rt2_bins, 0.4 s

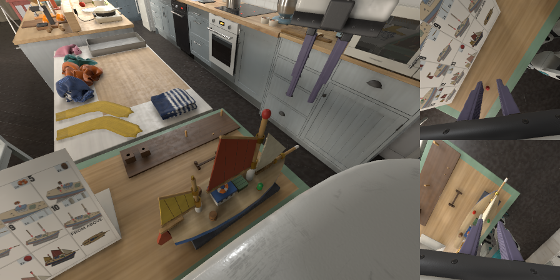R 314 -388 369, -4 10 -99, -90 -43 -1, 34. L 309 329 175, 3 -6 -100, -78 -62 1, 32. Base. Head -32 47. Camera 138 -42 575, 58 -36 -73, -53 -85 0

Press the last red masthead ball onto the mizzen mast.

0 128 128 128 128 128 128 188 116 165 79 134 132 135 191 128 128 128 128 128
